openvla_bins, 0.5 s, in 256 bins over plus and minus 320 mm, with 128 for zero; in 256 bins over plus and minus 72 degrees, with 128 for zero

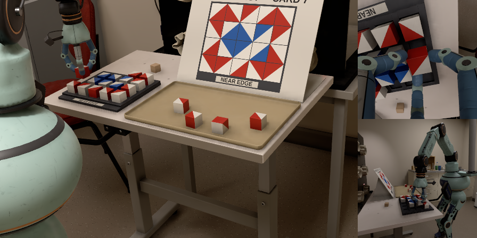R -308 -162 1526, 9 89 46, -19 -43 88, 35, tips 0 -25 146, 22 13 146, -21 12 146. Base. Camera 1312, -9 -89 -45

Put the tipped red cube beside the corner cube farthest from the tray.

129 136 132 128 128 128 36 128 128 128 128 127 128 128 128 128 128 128 128
